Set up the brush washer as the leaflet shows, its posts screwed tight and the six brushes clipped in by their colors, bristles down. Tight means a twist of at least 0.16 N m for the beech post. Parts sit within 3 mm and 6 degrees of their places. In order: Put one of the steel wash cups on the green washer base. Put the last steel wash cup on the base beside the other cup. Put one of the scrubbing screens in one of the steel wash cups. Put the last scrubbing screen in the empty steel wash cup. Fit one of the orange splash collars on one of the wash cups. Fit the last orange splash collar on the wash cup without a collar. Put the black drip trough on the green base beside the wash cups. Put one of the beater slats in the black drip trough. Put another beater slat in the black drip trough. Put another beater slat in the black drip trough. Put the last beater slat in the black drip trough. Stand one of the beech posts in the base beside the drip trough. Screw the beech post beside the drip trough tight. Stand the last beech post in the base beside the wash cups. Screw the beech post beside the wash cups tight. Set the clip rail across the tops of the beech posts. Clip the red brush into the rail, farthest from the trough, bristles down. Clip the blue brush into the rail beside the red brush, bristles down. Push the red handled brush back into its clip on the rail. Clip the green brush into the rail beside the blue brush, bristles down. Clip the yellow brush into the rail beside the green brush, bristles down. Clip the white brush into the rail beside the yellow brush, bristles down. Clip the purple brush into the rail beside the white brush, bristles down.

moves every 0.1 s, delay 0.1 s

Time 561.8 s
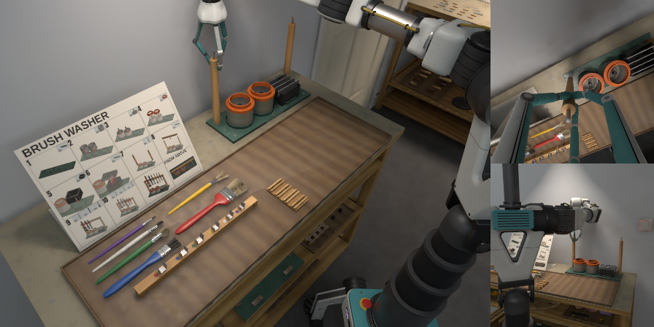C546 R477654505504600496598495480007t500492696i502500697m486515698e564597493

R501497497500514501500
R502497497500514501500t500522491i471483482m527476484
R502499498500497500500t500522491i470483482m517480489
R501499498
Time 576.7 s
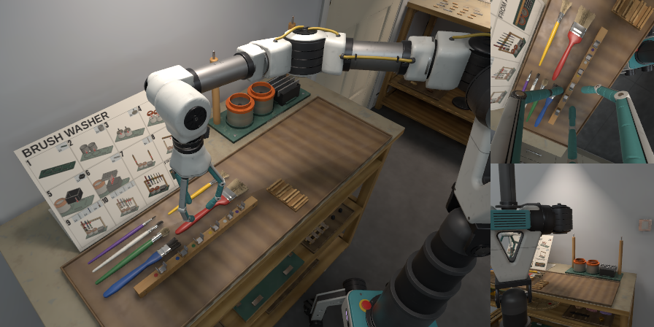C546 R472674378499600495571497430043t500472699i525514700m475514699e535608444

R505499494500497500500 B504506491
R506499493 B504506490
R506499492500497500500 B504507490
R507499492500497500500 B505508489
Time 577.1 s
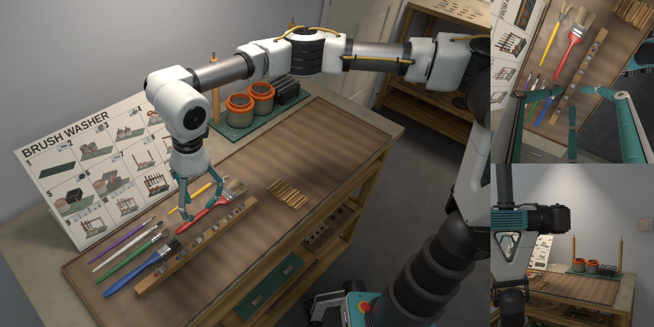C546 R471674378499600495571497430043t500472699i525514700m475514699e535608443

R507499492500497500500 B506508488
R507499491500497500500 B506509487
R507499491500497500500 B506509486
R508498491500496500500 B506510485
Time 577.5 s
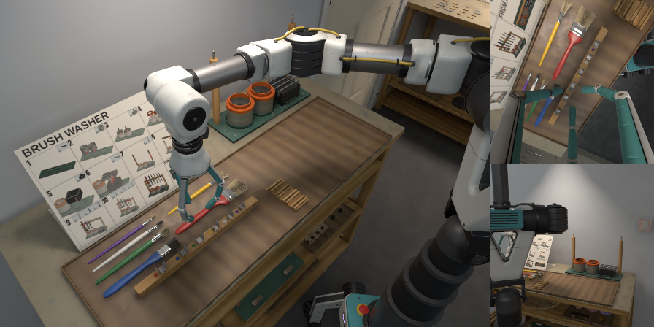C546 R471674378499600495571497430043t500472699i525514700m475514699e536608443

R509498489500496500500 B507510485
R509499489500496500500 B507511484
R509499488500496500500 B508511483
R509499488500495500500 B508512483
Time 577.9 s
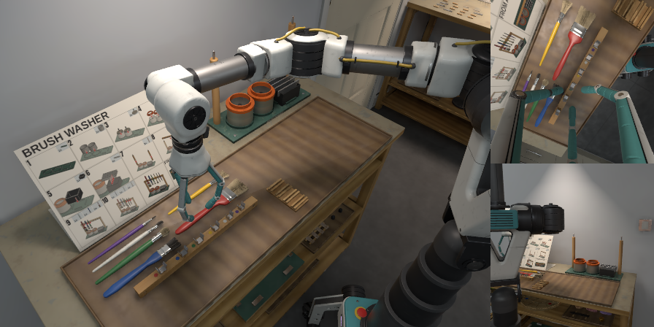C546 R471674378499600495571497430043t500472699i525514700m475514699e536608443

R510499488500495500500 B508512482
R510499488501495500500 B508513481
R511499488501495500500 B509513481
R510498487500495500500 B509513480
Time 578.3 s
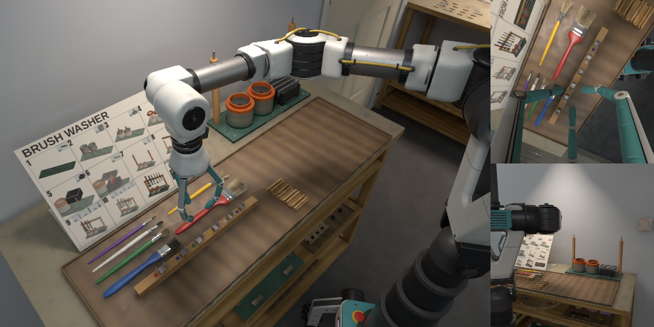C546 R471674378499600495571497430043t500472699i525514700m475514699e536609442

R510499487500495500500 B509513480
R511499487500495500500 B509514479
R512499486500495500500 B510515479
R511499486500495500500 B510515478
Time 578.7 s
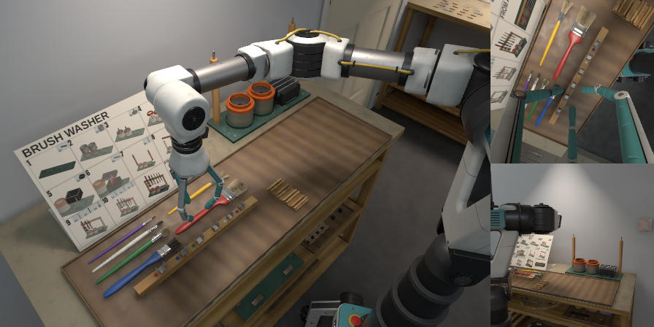C546 R471674378499600495571497430043t500472699i525514700m475514699e536609442

R511499485500494500500 B510515478
R511499486500494500500 B510515478
R512499486500494500500 B510515478
R512499485500494499500 B510515477
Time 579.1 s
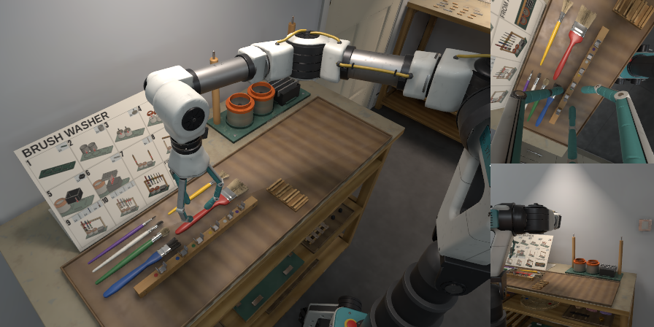C546 R471674378499600495571497430043t500472699i525514700m475514699e536609441

R512499485500494499500 B510515477
R512499485500494500500 B511515477
R512499485500494500500 B511515477
R512499485500494500500 B511516477
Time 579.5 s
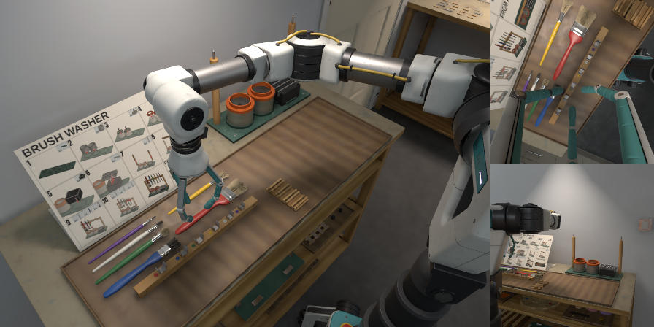C546 R471674378499600495571497430043t500472699i525514700m475514699e536609441

R512499484500494500500 B510516477
R512499484500494500500 B510516477
R512499484500494500500 B510515477
R512499485500494500500 B511515477
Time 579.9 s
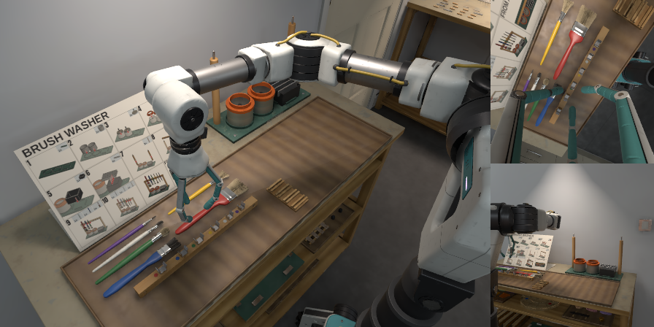C546 R470674378499600495571497430043t500472699i525514700m475514699e536610440

R512499485500494500500 B511515477
R512499486500494500500 B510515478
R512499485500494499500 B510515478
R512499485500494499500 B510515478
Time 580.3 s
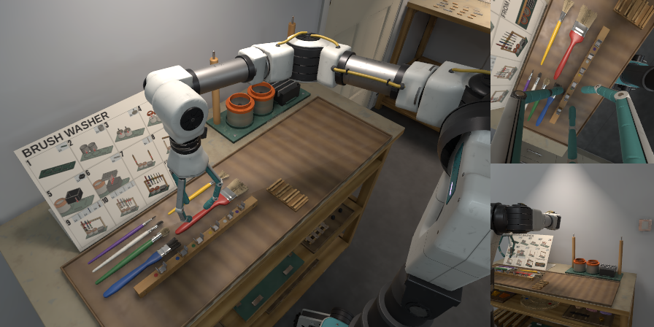C546 R470674378499600495571497430043t500472699i525514700m475514699e536610440

R511500485500494500500 B510515478
R511500486500495500500 B509514479
R511499486500495500500 B509514479
R511499487500495500500 B509514479
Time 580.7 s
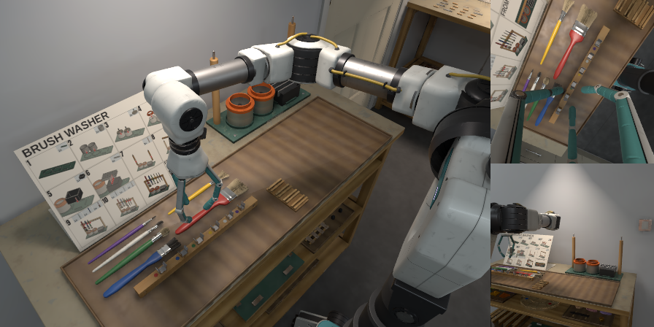C546 R470674377499600495572497430043t500472699i525514700m475514699e536610440

R510499487500495500500 B509514480
R510499487500495500500 B509513481
R510499487500495500500 B509512481
R510499487500495500500 B509512482
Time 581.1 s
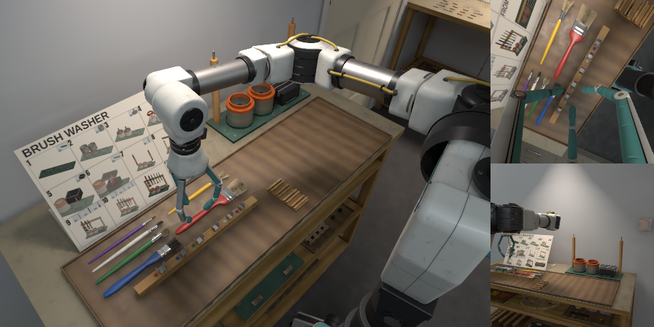C546 R470674377499600495571497430043t500472699i525514700m475514699e536611440

R509499488500495500500 B508512482
R508499488500496499500 B507512483
R508499488500496499500 B507511484
R508499489500496500500 B507510485
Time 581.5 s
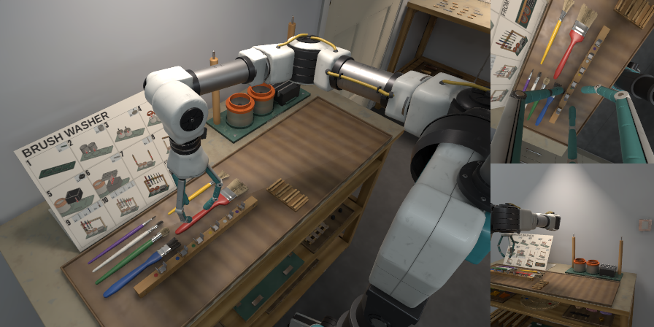C546 R470674377499600495572497430043t500472699i525514700m475514699e536611440

R507499490500496500500 B507510485
R508499491500496500500 B506510486
R507499490500496500500 B506509486
R506499490 B506508487
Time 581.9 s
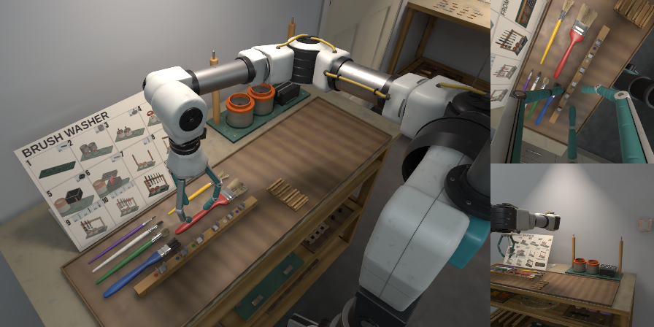C546 R470674377499600495572497430043t500472699i525514700m475514699e536611439

R506499491500497500500 B506508488
R506499493500497500500 B505507490
R505499493 B504507491
R505499493501498500500 B504506491
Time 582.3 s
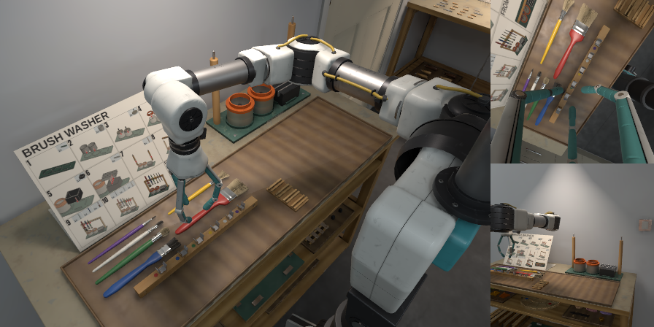C546 R470674377499600495572497431043t500472699i525514700m475514699e536611439

R504499494501498500500 B503506492
R503499494 B503505493
R503499495500498500500 B503504494
R503499495 B503503495
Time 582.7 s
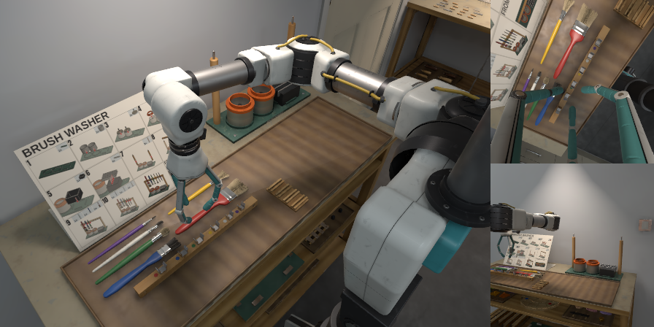C546 R470674377499600495572497431043t500472699i525514700m475514699e536611439

R502500496 B502502496
R502499497500499500500 B501502497
R501499497 B501502497
R501499497
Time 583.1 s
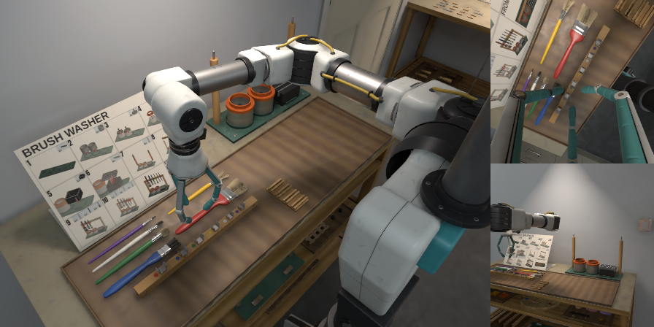C546 R470674377499600495572497431043t500472699i525514700m475514699e536611439

hold
hold
hold
hold
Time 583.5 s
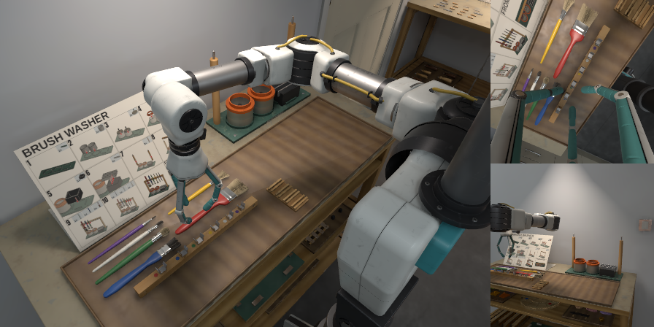C546 R470674377499600495572497431043t500472699i525514700m475514699e536611439

R502506498t500498500i502502499m498501500
R504514497
R507526497i501501500
R508536497
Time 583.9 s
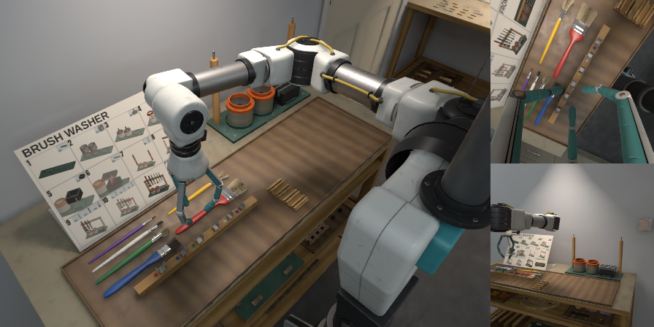C546 R471676377499600495572497431047t500470699i526515699m474515699e536612439

R508544497
R506547498
R504544498
R502539498
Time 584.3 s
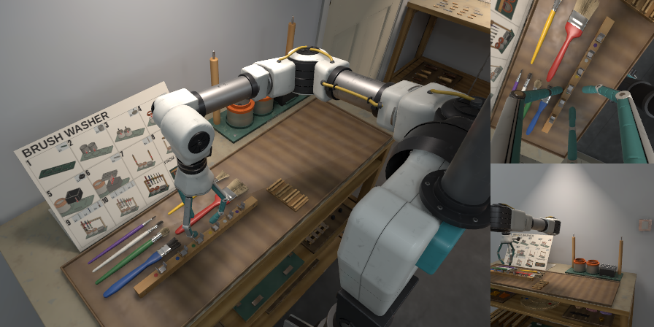C546 R473689376499600495572497431047t500470699i526515700m474515699e538619440

R501531498
R501523499
R501513499500499500500
R501506499
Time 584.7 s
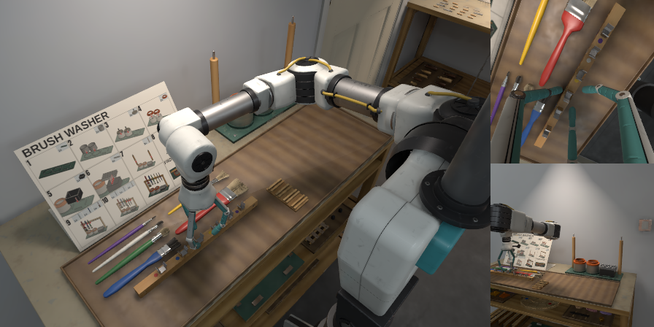C546 R473700376499600495572497431047t500470699i526515700m474515699e539625439

hold
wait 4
R499500499
hold
R499500500
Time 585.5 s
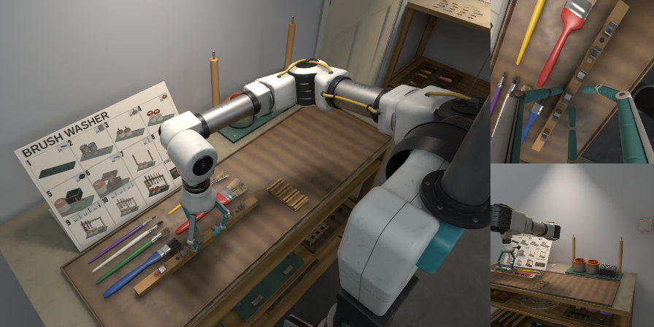C546 R474702376499600495573497431047t500470699i526515700m474515699e539626439

hold
hold
hold
R500502498
R501506497
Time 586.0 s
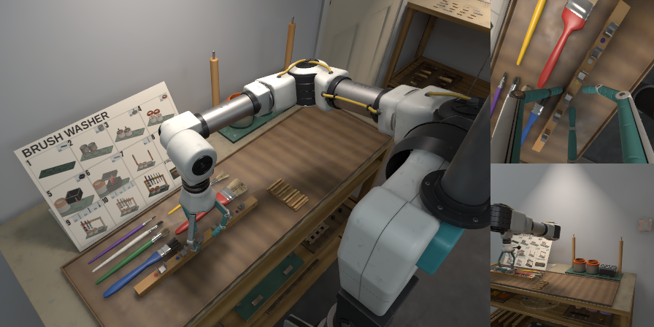C546 R473702376499600495573497431047t500470699i526515700m474515699e539626439

R501511497
R501514498
R500515499
R500513499
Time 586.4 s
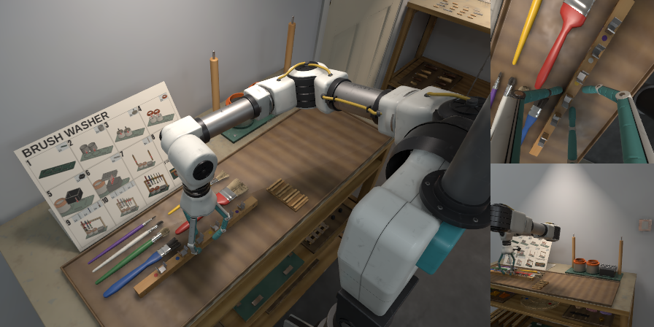C546 R474705376499600495573497431047t500470699i526515700m474515699e540627438

R501510499
R501507498
R501505498
R500502498
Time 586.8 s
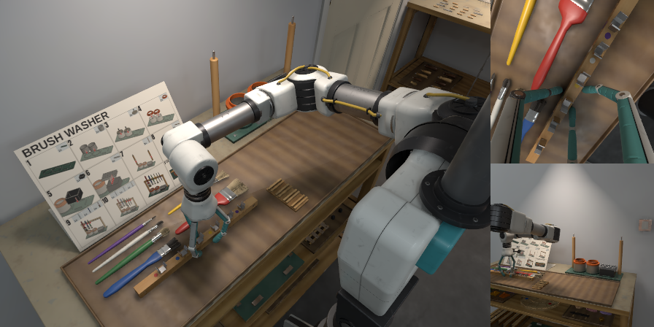C546 R474709376500600495573497431047t500470699i526515700m474515699e540629438

hold
hold
Rt500504500i496497500m504498500
hold
Rt500504500i495497500m504498500
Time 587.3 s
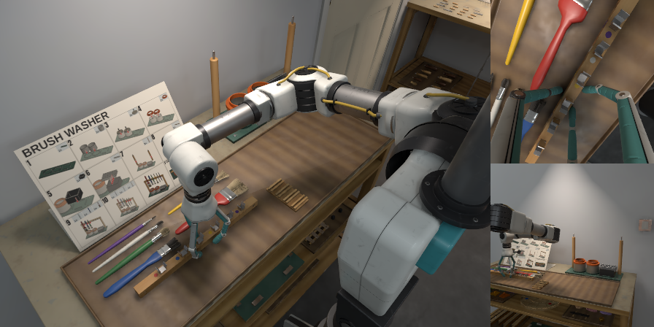C546 R474709376499600495573497431046t500471699i525515700m474515699e540630438

Rt500500501i499500500m500499500
Rt500505499i492496498m507496498
Rt500502500i499500500m501499500
Rt500505499i494497499m505497499
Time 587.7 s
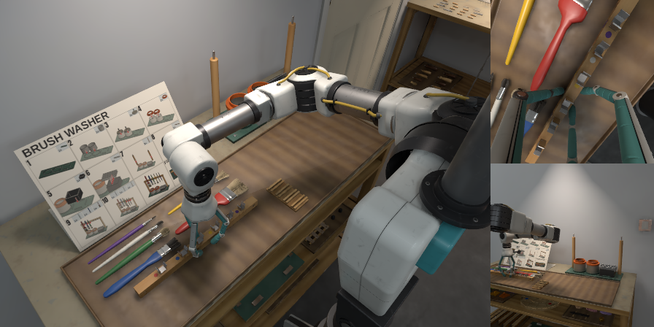C546 R474709376499600495573497431036t500475699i520512699m478512699e540630438

Rt500509498i490493497m509494498
Rt500516495i482489493m518489494
Rt500518494i481487492m519488493
Rt500522493i485486493m515487493
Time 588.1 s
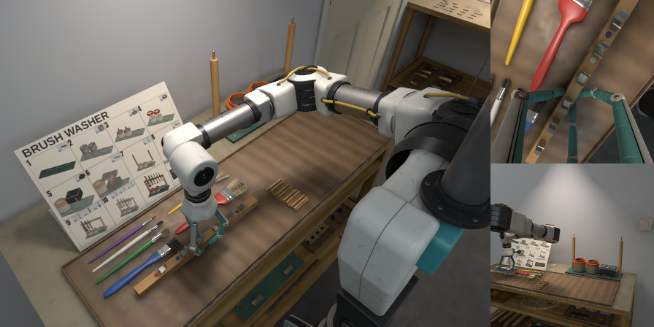C546 R474709376499600495573497431023t500478699i512510697m487510697e540630438

Rt500521494i487487494m512488494
Rt500520494i489487495m509488495
Ri490486495m509487495
hold
Ri493486495m508487495
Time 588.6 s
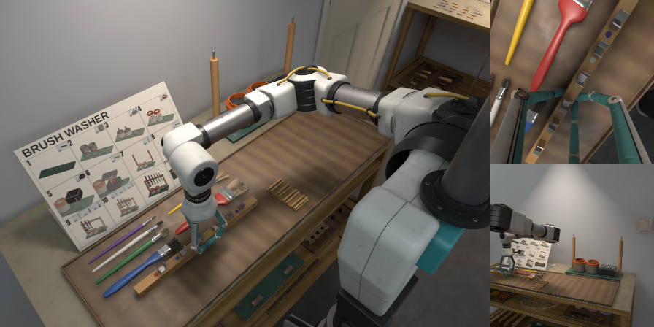C546 R474709376499600495573497431016t500478699i505509696m493509696e540630438

Rt500519494m507487496
Ri494486496m506487496
hold
R500497498
R500495498i495485496
R500490499m505486497
R500485500
R501480501
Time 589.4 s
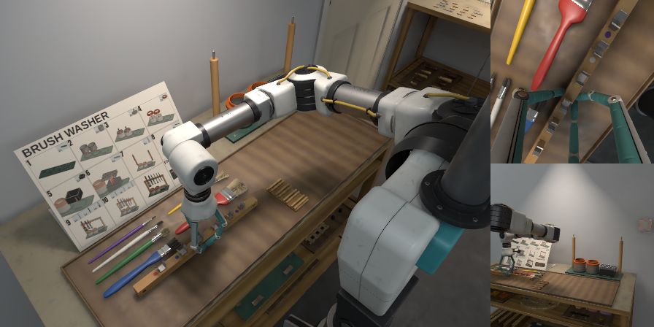C546 R474708376499600495573497431016t500478699i505509696m493509696e540629438

R502476501i496485496m504487496
R503475502t500518495i498486497m503487497
R503477503i499486497m502488497
R502484502t500517495m501488497
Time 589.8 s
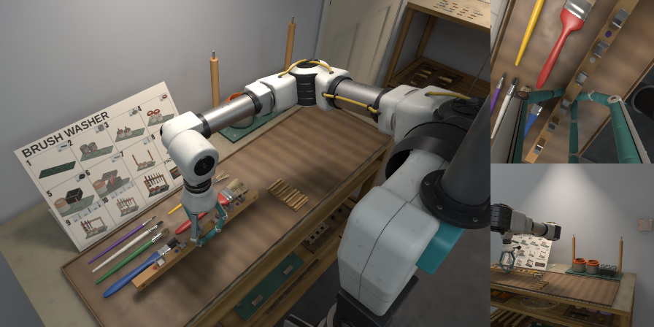C546 R474701376499600495573497431016t500477699i505508696m493508696e540626439

Ri500487498m500489498
Rt500517496i494492497m506493497
R500497499t500517495i493492496
Ri493491496m506492496
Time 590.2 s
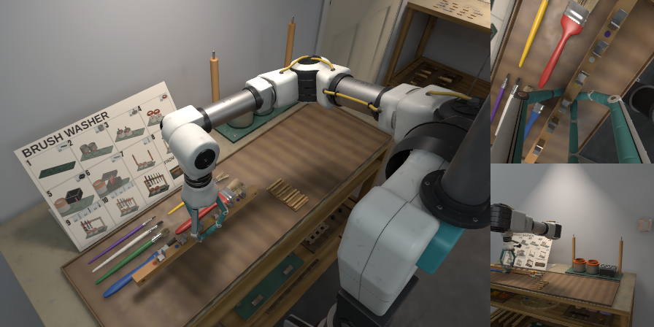C546 R475698377499600495573497431016t500477699i505509696m493509696e541624440

Ri495491497m505492497
R501496501t500519494i491488495m510489495
R502492503t500520494i489487494m511488494
R503484510501499500500
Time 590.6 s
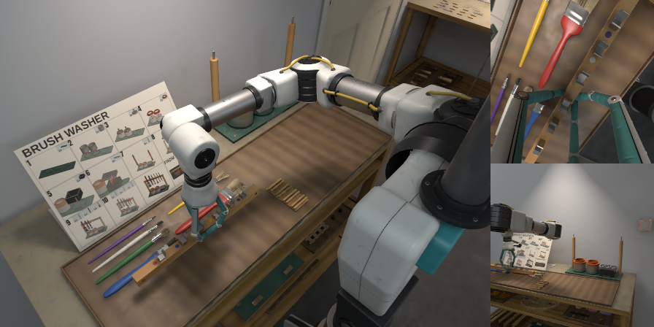C546 R475698378500600495573497431016t500478699i505509696m494509696e541624440

R504475517503497501500t500521494
R506466527504495503500
R507459537505492505500
R508455546506490507500
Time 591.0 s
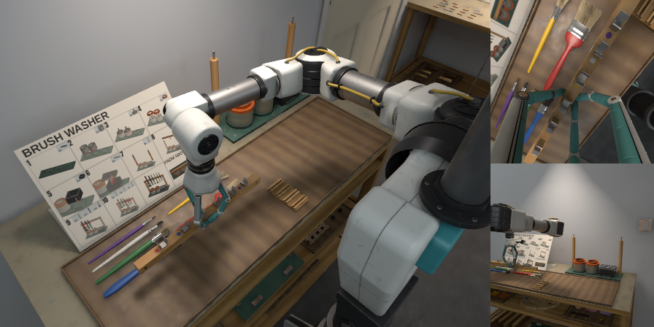C546 R476690384498600498575500434016t500478699i504509696m494509696e543620443

R508454549506488509500
R509456551506487511500
R510459552506487513500
R512463553505488514500
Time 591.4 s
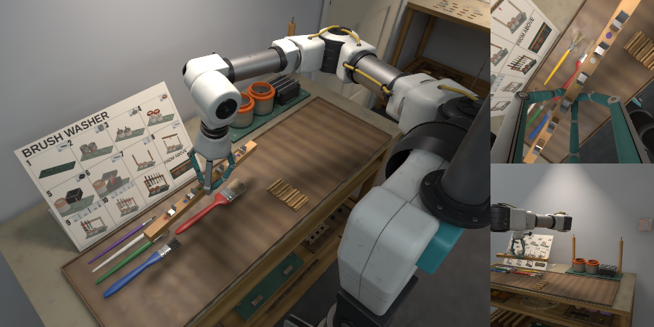C546 R478677400487599503582512444016t500478699i504509696m494509696e555611451

R514469554505489515500
R516474553504490516500
R518478553503490516500
R520482552502492516500e584500505
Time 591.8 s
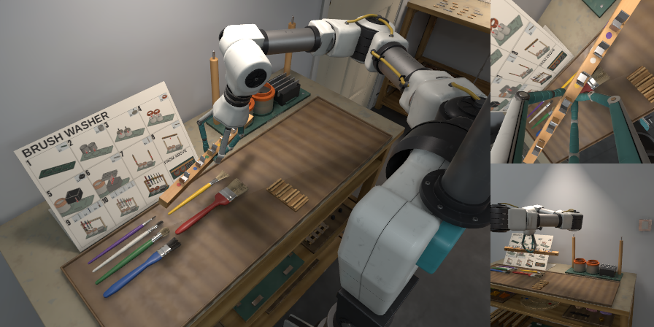C546 R481667418470595505585529456016t500478699i504509696m494509696e577607458

R520484552502493516500
R520487552502495516500i490485494
R519489551502495516500
R520489550502497516500
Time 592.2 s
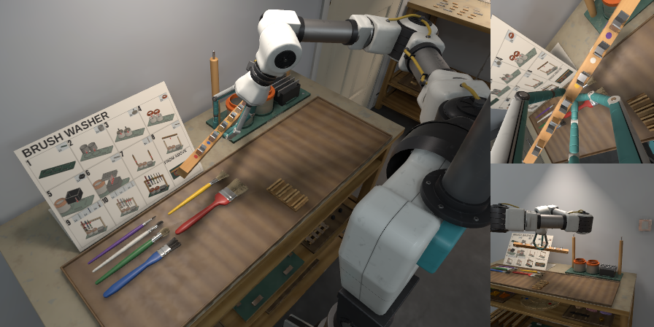C546 R487662435454589503582544463016t500478699i504509696m494509696e602607459

R520489550503498515500
R521487549504499515500
R522486548505499514500
R523484546506499514500
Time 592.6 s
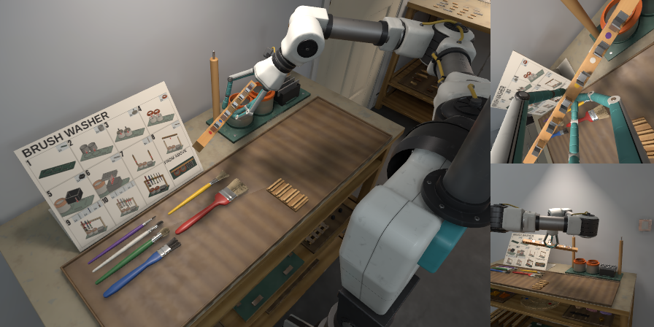C546 R492658451440580504574558467016t500478699i504509696m494509696e623609455

R523480545507500514500
R523477544509501514500
R522473542510501514500
R520471539511501513500
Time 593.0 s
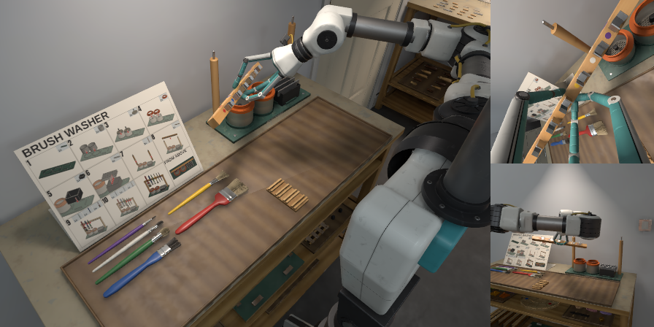C546 R498652467428569509564571472016t500478699i504510696m494509696e638608448

R519469536511502513500
R517469535512502513500m509487495
R517469534513503514500
R516470533514503514500
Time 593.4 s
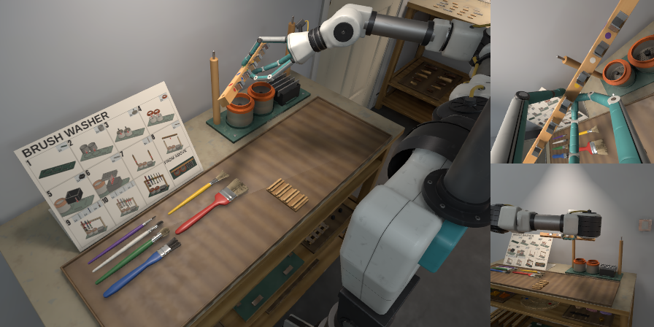C546 R504642480419556518553582480016t500478699i504510696m494509696e648605443

R515471531514504514500
R513473530513506513500
R511475529513507513500
R508479528512508513500i491484494
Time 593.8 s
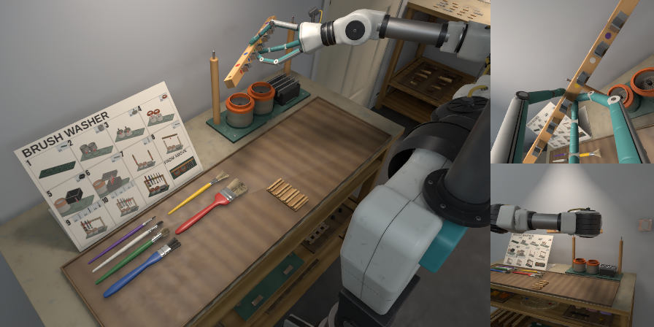C546 R508632492413540529539592491016t500478699i504510696m494509696e654603438

R506483527511509513500
R504488523510509511500
R501492517507508509500
R499496512505507506500e496499503
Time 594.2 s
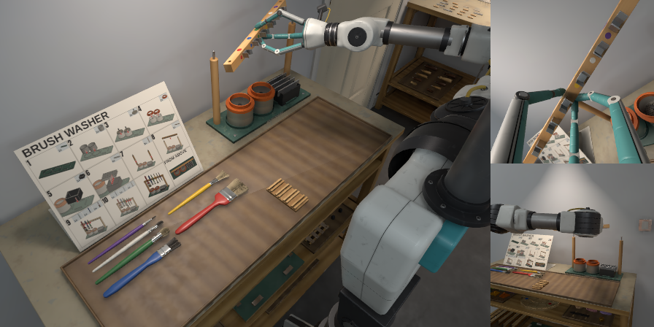C546 R511627502412524541526597499016t500478699i504509696m495509696e656602437

R498497510503507505500
R498497511503507504500e495498504
R498498512503508504500
R499496514503509505500i491483494m508486495
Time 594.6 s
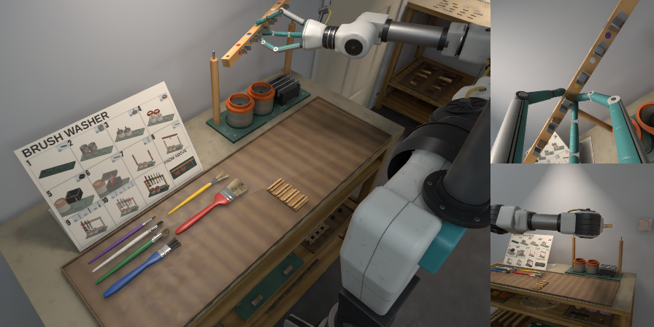C546 R511627506412518545521598501016t500478699i504509696m495509696e655603437

R501499519503510505500
R501497523503509506500
R500496520502508505500e494510504
R500498515501506504500e495515503
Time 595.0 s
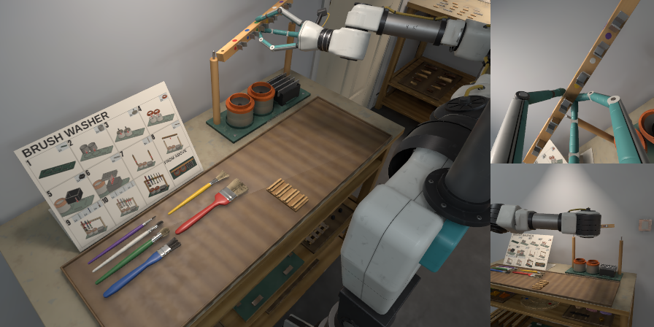C546 R510627512416513552516599502015t500478699i504509696m494509696e653603439

R499500512501505503500e495522503
R499501513501505503500e495528501
R499505521501508504500e490541501
R500509532501512506500
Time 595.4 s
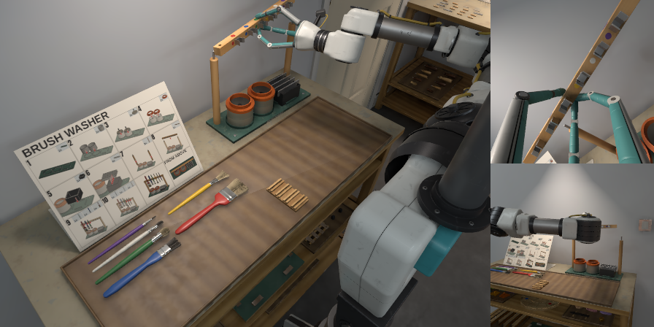C546 R509626517418510556513599502015t500478699i504509696m494509696e651609440

R502519540500514507500
R505529545499515507500
R506523537499512505500e477566493
R502513521500507503500
